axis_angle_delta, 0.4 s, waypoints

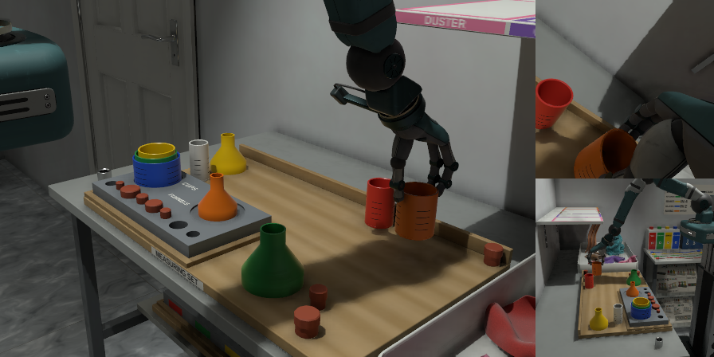R 655 -105 134, 0 0 -100, 98 -20 0, 54, tips 15 11 125, 21 80 125, 4 80 126. Base. Camera -62 -587 477, 61 71 -37, 76 -65 1

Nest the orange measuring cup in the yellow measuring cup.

position: -7.1 12.5 4.9; rotation: 0.03 0.02 1.00 11.7; gripper: 3.9; thumb: 0.0 1.4 -0.1; index: 0.0 -0.8 -0.1; middle: 0.0 -0.6 -0.1
base: 0.0 0.0 0.0
